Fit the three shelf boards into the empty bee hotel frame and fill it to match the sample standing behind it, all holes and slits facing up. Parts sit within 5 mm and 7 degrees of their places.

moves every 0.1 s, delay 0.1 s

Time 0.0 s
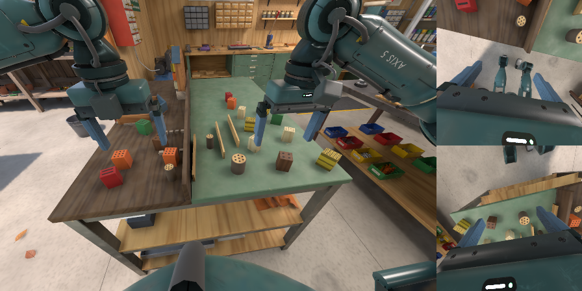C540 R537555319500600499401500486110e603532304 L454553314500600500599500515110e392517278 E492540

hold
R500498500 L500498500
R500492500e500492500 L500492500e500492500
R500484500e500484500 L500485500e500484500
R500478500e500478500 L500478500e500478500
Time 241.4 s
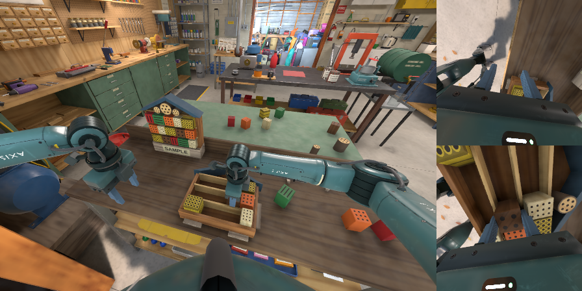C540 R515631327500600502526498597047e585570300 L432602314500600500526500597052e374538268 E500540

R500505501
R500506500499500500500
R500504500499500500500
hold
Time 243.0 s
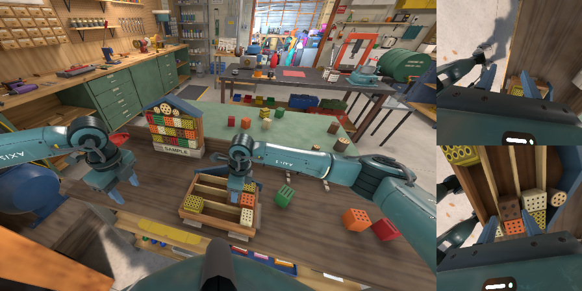C540 R518619326499600500526500597052e590564300 L432602314500600500526500597052e375538268 E500540

R547482490
R551485489
R551486488
R550486488
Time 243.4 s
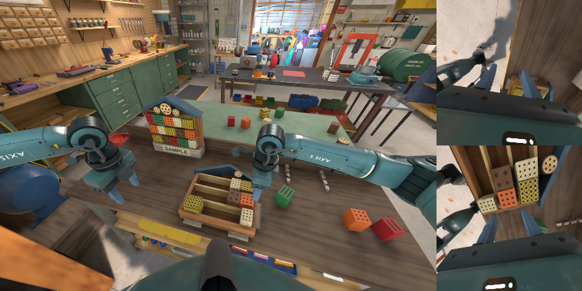C540 R537611322499600500526500597052e608559290 L432602314500600500526500597052e374538268 E500540

R551486488500500499500
R550486487
R549486488
R540489490
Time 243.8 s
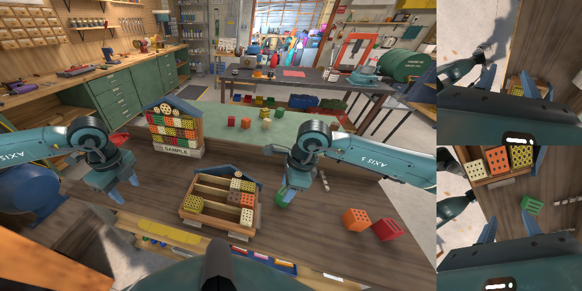C540 R558605317500600500526500597052e623553274 L432602314500600500526500597052e374538268 E500540

R530492493
R517496496
hold
R500500500
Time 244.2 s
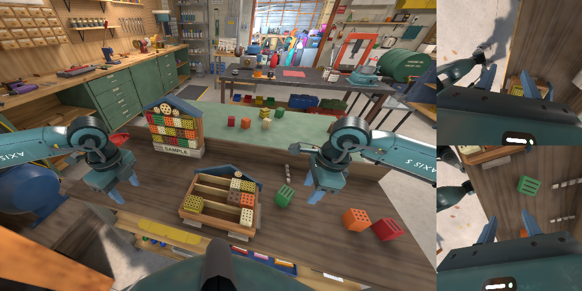C540 R569602315500600500526500597052e627550267 L432602314500600500526500597052e374538268 E500540

hold
hold
B500498496
B500495489
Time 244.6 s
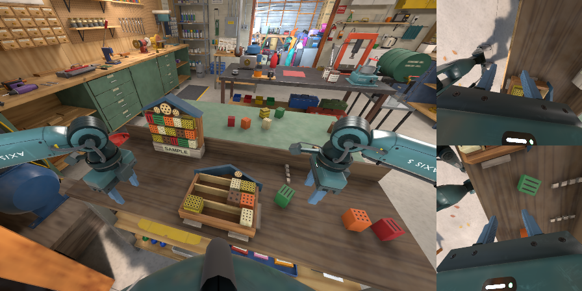C540 R569602315500600500526500597052e628550267 L432602314500600500526500597052e375538268 E500540

B499492481
B499489473
B499486465
B499483457
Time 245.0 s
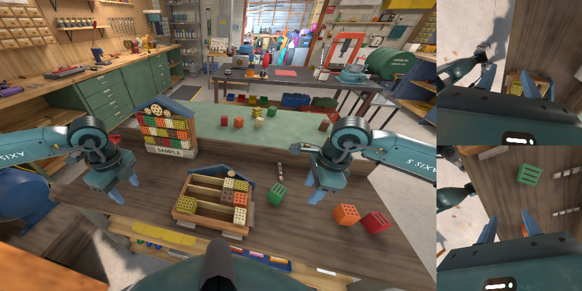C540 R569602315500600500526500597052e629550266 L432602314500600500526500597052e376538270 E500540

B499480450
B499477443
B499474437
B498472431
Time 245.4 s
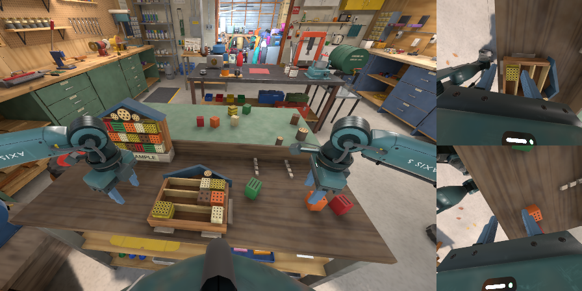C540 R569602315500600500526500597052e630550264 L432602314500600500526500597052e377538271 E500540

B497471427
B497469423
B497468420
B497467417
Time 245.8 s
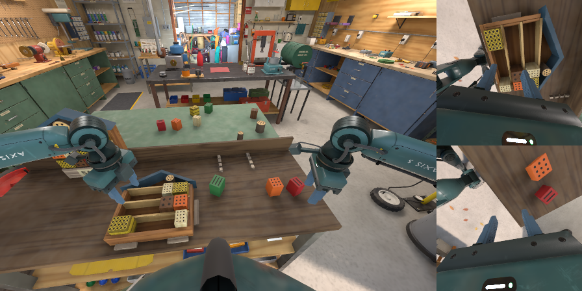C540 R569602315500600500526500597052e631550264 L432602314500600500526500597052e378538272 E500540

B497466416
B497465414
B497465414
B496466413
